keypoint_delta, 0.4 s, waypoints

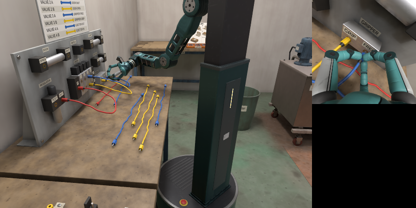R -317 411 1340, -90 41 -16, -15 5 99, 8, tips 0 -15 137, 5 3 137, -15 9 138. Base. Camera 1290, -1 42 91, 100 2 0

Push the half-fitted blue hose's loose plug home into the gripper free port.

R491501501498500508501499491t500510492i495497498m512488489 B500500500
